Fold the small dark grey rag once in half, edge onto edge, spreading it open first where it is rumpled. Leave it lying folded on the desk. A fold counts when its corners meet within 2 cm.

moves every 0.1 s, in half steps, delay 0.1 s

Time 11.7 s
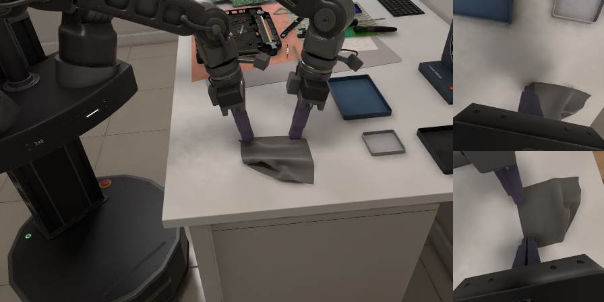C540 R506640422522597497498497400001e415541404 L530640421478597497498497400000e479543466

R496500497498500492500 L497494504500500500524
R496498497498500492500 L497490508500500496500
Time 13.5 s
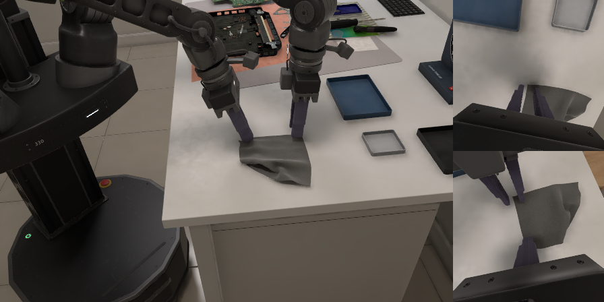C540 R505639421532595496497497400000e411536403 L531638423491600497498497400024e474534469

R497496508500498504500
R496492511500496509500
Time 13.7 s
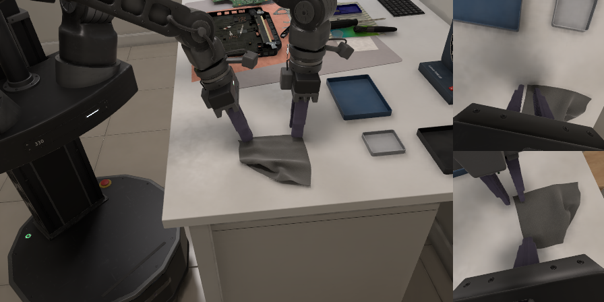C540 R505639422532595496497497400000e411535404 L531638423491600497498497400024e474534469

R489490505500496513500
R482492500500494513500
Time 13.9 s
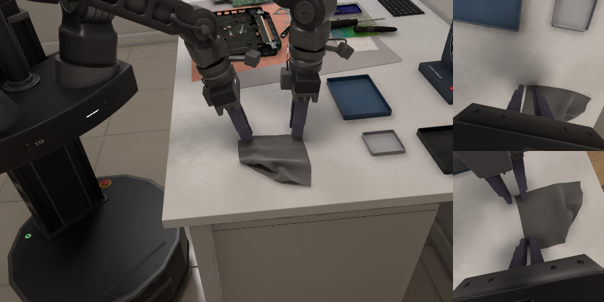C540 R505639423529596496499497400014e412537404 L532638423491600497498497400024e474534469

R481496498502494513500
R485496496501496511500
